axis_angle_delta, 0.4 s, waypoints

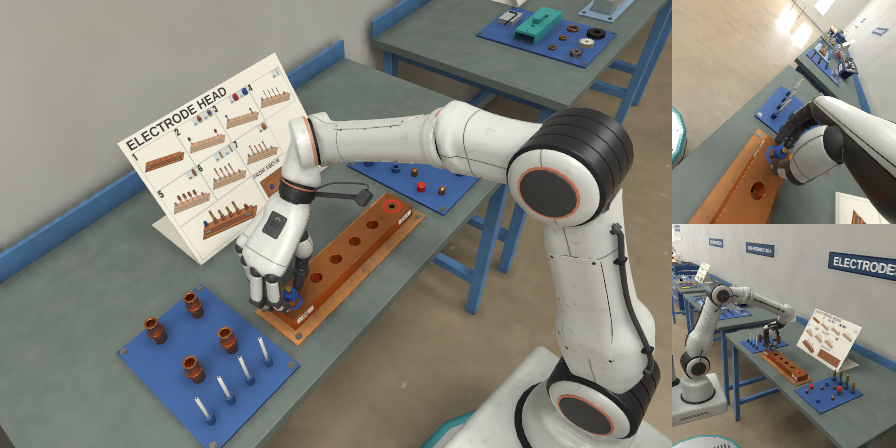R 542 200 64, 3 0 -100, -21 98 0, 29, tips 22 41 177, 33 92 178, 9 92 178, -14 57 94, -30 56 84. Base. Camera 46 449 826, 54 -41 -73, -66 -75 -7

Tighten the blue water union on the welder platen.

position: 0.0 0.1 -0.2; rotation: -0.03 0.04 1.00 32.1; gripper: 2.8; thumb: 0.0 0.1 -0.1; index: 0.0 0.0 0.0; middle: 0.0 0.0 0.0; ring: 0.0 0.0 0.0; little: 0.1 -0.1 -0.1
base: 0.0 0.0 0.0
